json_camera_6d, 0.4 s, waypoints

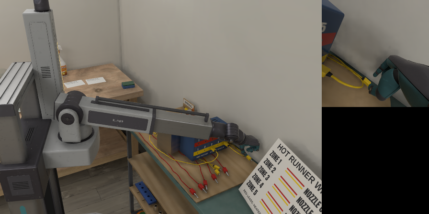R 444 228 1619, 17 81 56, 87 -39 31, 9, tips 14 28 121, 15 67 123, 6 36 87, -9 31 79, -18 32 70. Base. Camera 1884, 1 -88 -48
{"arm": {"position": [0.444, 0.228, 1.619], "rotation": [-0.473, -0.433, 0.767, 0.865, -0.392, 0.312], "gripper": 0.009, "thumb": [0.014, 0.028, 0.121], "index": [0.015, 0.067, 0.123], "middle": [0.006, 0.036, 0.087], "ring": [-0.009, 0.031, 0.079], "little": [-0.018, 0.032, 0.070]}, "base": [0.000, 0.000, 0.000]}

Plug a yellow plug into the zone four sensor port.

{"arm": {"position": [0.446, 0.236, 1.625], "rotation": [-0.466, -0.434, 0.771, 0.869, -0.389, 0.306], "gripper": 0.008, "thumb": [0.014, 0.028, 0.121], "index": [0.015, 0.067, 0.123], "middle": [0.006, 0.035, 0.086], "ring": [-0.009, 0.031, 0.078], "little": [-0.018, 0.032, 0.071]}, "base": [0.000, 0.000, 0.000]}
